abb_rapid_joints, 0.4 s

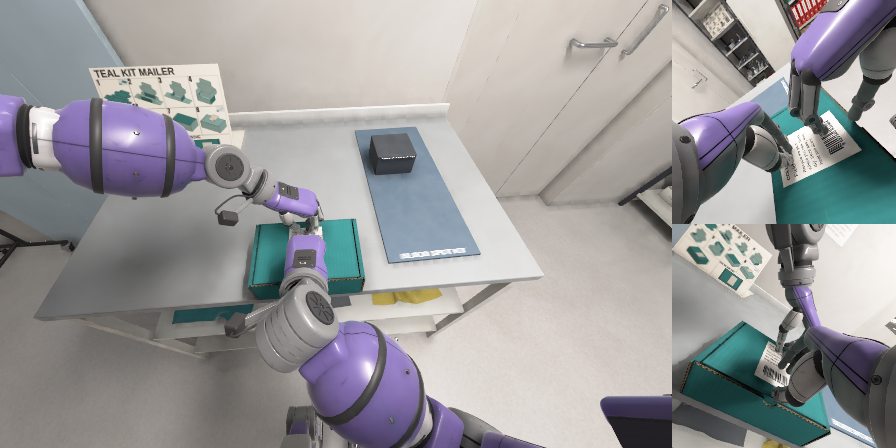R joints 18 1 -58 126 -41 -90 43, 340 62 930, 26 1 -96, 96 3 26, 29, tips 15 25 124, 21 69 125, 4 69 125, -12 70 122. L joints 113 41 -126 104 -62 23 135, 430 71 918, 0 -3 -100, -15 99 -3, 3, tips 15 -38 125, 21 -56 126, 4 -56 125, -12 -57 121. Torso joints 491. Base. Head 0 54. Camera 125 0 1373, 58 0 -81, 0 -100 0
T_ROB_R: MoveAbsJ [17.9,1.0,-58.0,125.8,-40.6,-89.6,43.3], vmax, fine, tool0;
T_ROB_R: g_MoveTo 29.5;
T_ROB_R: Set_thumb [14.8,24.6,124.3];
T_ROB_R: Set_index [21.5,68.9,125.4];
T_ROB_R: Set_middle [4.2,69.2,125.3];
T_ROB_R: Set_ring [-12.3,69.7,121.7];
T_ROB_L: MoveAbsJ [113.1,41.4,-126.4,103.5,-61.8,23.0,134.6], vmax, fine, tool0;
T_ROB_L: g_MoveTo 2.9;
T_ROB_L: Set_thumb [15.3,-38.0,124.8];
T_ROB_L: Set_index [20.9,-56.0,125.6];
T_ROB_L: Set_middle [3.9,-55.9,125.1];
T_ROB_L: Set_ring [-12.5,-56.5,121.4];
Set_torso [490.8];
Set_base [0.0,0.0,0.0];
Set_head [0.0,54.5];

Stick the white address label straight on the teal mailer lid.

T_ROB_R: MoveAbsJ [16.5,2.3,-59.4,127.6,-40.5,-89.4,42.2], vmax, fine, tool0;
T_ROB_R: g_MoveTo 36.2;
T_ROB_R: Set_thumb [14.9,21.1,124.2];
T_ROB_R: Set_index [21.4,72.6,125.4];
T_ROB_R: Set_middle [3.6,72.3,125.2];
T_ROB_R: Set_ring [-12.2,72.8,121.6];
T_ROB_L: MoveAbsJ [112.2,41.4,-126.2,103.1,-61.8,22.7,133.9], vmax, fine, tool0;
T_ROB_L: g_MoveTo 3.7;
T_ROB_L: Set_thumb [13.2,-37.8,125.2];
T_ROB_L: Set_index [20.9,-56.2,125.9];
T_ROB_L: Set_middle [3.9,-55.7,125.7];
Set_base [0.0,0.2,0.0];
Set_head [0.2,54.4];
